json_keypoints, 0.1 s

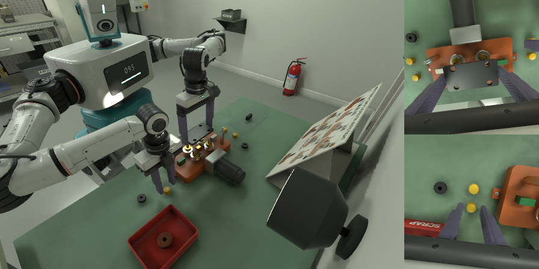R 406 -206 38, 0 0 -100, 29 96 0, 38. L 423 -16 121, 0 0 -100, -29 -96 0, 111. Base. Camera 692 -508 575, -35 69 -64, 89 45 -1
{"right": {"points": [405.5, -206.6, 157.7, 397.4, -234.0, 37.6, 414.1, -178.7, 37.7]}, "left": {"points": [422.2, -15.7, 241.1, 403.8, -78.7, 121.0, 441.6, 47.2, 121.2]}, "base": [0.0, 0.0, 0.000]}

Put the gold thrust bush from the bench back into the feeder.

{"right": {"points": [405.6, -206.6, 157.6, 397.6, -233.9, 37.5, 414.3, -178.7, 37.7]}, "left": {"points": [421.9, -14.3, 221.1, 405.0, -72.9, 101.2, 439.9, 43.4, 101.0]}}
